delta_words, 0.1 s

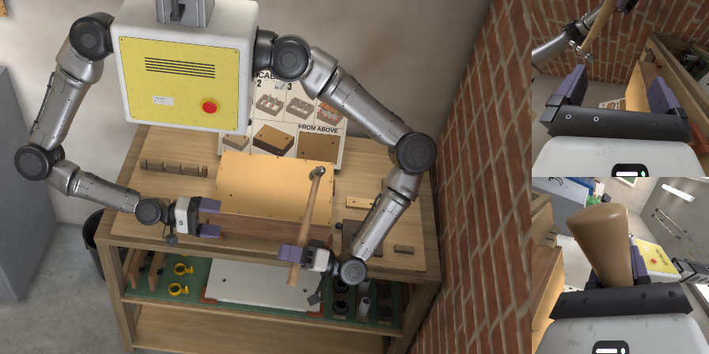R 108 1161 842, -98 -17 12, 7 -83 -56, 30. L -70 1185 959, 99 0 -12, 0 100 0, 94. Base. Camera 1416, 4 73 69, 100 -5 0

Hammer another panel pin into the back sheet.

R left 4 up 39 away 17 tipaway 9 cw 2 tipleft 3 close 29 L left 2 down 1 away 1 tipaway 0 B500500500
